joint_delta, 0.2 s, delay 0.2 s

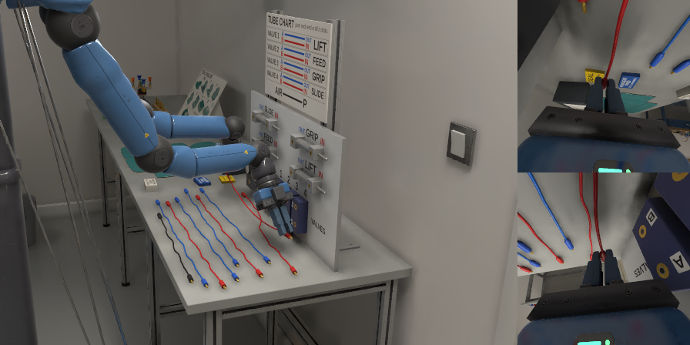R joints -15 24 64 -35 -86 98, 599 -208 72, 18 -54 -82, 98 19 9, 11. L joints 1 27 58 -35 -82 87, 608 351 72, 6 56 -82, -99 11 -1, 10. Torso joints 781. Base. Camera -18 -1608 734, 34 89 -31, 94 -35 2

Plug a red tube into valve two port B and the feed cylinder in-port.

R469413783488353359489 L482397828501333339490 B500500500
